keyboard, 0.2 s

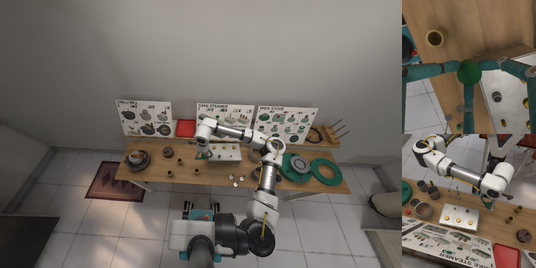R 14 881 374, 2 100 2, 73 -3 69, 29, tips 0 -20 197, 17 11 199, -19 11 199. Base. Camera 1075, 0 84 54, 100 0 0

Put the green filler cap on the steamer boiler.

> d16 r3 w5 q7 x15
